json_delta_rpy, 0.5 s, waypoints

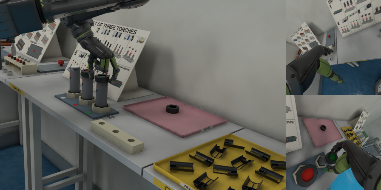R 383 -275 127, 0 0 -100, 22 -98 0, 56, tips 15 11 124, 24 82 125, 6 82 125, -10 41 63, -22 40 57. L 391 217 181, 0 -1 -100, -100 0 0, 96, tips 15 12 123, 21 -106 124, 4 -106 125, -13 -107 122, -28 -104 102. Base. Camera -523 -882 422, 85 42 -31, 46 -88 7

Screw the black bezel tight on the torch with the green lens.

{"right": {"position": {"x": -0.5, "y": -0.1, "z": 0.6}, "rotation": {"roll": 0.2, "pitch": -0.3, "yaw": 59.7}, "grip": 0.57, "thumb": {"thumb_x": -0.3, "thumb_y": -0.4, "thumb_z": 0.0}, "index": {"index_x": 0.0, "index_y": 0.5, "index_z": 0.0}, "middle": {"middle_x": 0.0, "middle_y": 0.4, "middle_z": 0.0}, "ring": {"ring_x": 0.0, "ring_y": 0.0, "ring_z": 2.3}, "little": {"little_x": 0.0, "little_y": 0.0, "little_z": 1.8}}, "left": {"position": {"x": -0.4, "y": -0.6, "z": 0.4}, "rotation": {"roll": 0.5, "pitch": 0.2, "yaw": 0.1}}, "base": {"forward": 0.2, "left": 0.4, "turn_left": 0.0}}
